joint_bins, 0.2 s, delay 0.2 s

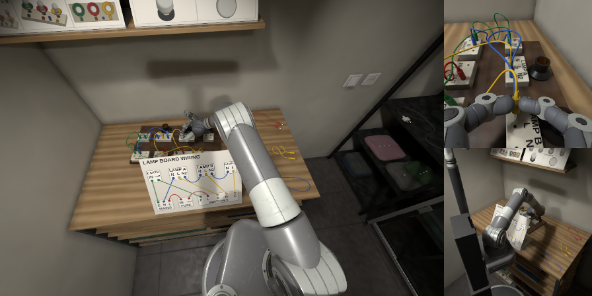R joints -40 70 -15 71 76 73 -62, 583 580 91, -14 85 -50, 99 16 0, 4, tips 0 -17 158, 30 128 154, 0 11 161, -30 129 153. Torso joints 837. Base. Head 16 55. Camera 10 177 876, 55 16 -82, 27 -96 0

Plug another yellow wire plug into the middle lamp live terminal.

128 128 128 127 128 128 129 0 128 128 128 128 128 128 128 128 128 128 128 128 128 128 128 128 128 128
